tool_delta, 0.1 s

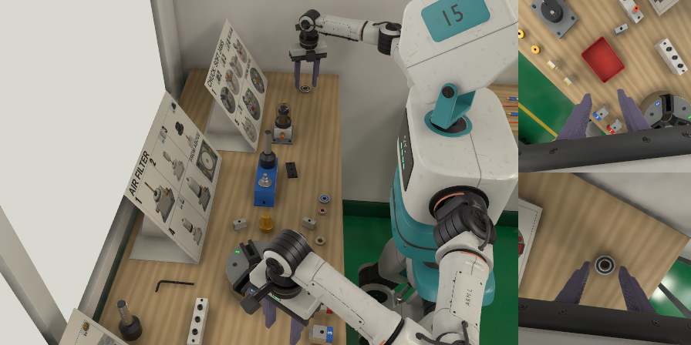R 167 1070 1568, 0 100 0, 98 0 20, 56. L 38 917 483, 0 100 0, -78 0 62, 50. Base. Camera 1105, -1 70 71, 100 1 0

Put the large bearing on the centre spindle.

R503501505 B500500500
